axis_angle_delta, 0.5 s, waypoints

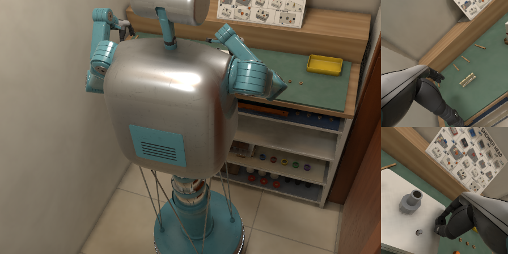R 531 -76 934, 1 -1 -100, 97 -25 2, 12, tips 16 27 124, 15 65 126, 6 45 63. L 482 439 992, 0 0 -100, -100 0 0, 96, tips 15 12 123, 21 -106 124, 4 -106 125. Base. Camera -765 -413 1984, 60 29 -74, 32 -94 -10

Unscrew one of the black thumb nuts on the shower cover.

right position: 0.0 0.0 0.0; rotation: -0.01 0.00 1.00 28.1; gripper: 0.0; thumb: 0.1 1.0 -0.2; index: 0.2 -1.1 -0.3; middle: 0.0 0.0 0.0
left position: 0.0 0.0 0.0
